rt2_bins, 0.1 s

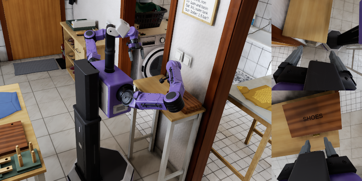R 418 -246 114, 23 -2 -97, -8 -100 0, 48. L 434 244 153, -4 -50 -86, -100 7 0, 94. Base. Camera -653 -1276 1011, 50 69 -53, 83 -55 8

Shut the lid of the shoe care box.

0 129 128 133 129 133 128 123 128 128 128 128 128 128 0 128 128 128
